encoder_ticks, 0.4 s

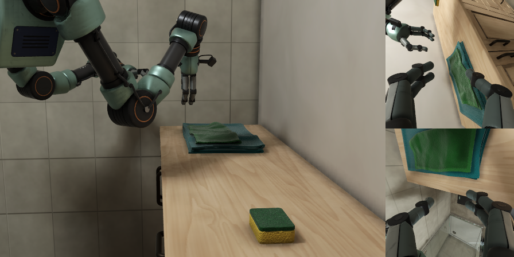R joints 26 2 111 -153 116 -35, 549 -160 193, 31 37 -88, -56 -67 -48, 60, tips 0 -39 146, 12 39 147, -12 38 147. L joints 34 4 72 -109 98 105, 588 56 182, -1 -92 -40, 1 40 -92, 60, tips 0 39 145, 12 -38 147, -12 -38 147. Torso joints 813. Camera -521 -1102 348, 75 64 -19, 65 -76 0
2346,2074,3314,305,3363,1655,60,0,-39,146,12,39,147,-12,38,147,2440,2096,2872,810,3166,3238,60,0,39,145,12,-38,147,-12,-38,147,813

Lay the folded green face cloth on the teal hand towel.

done
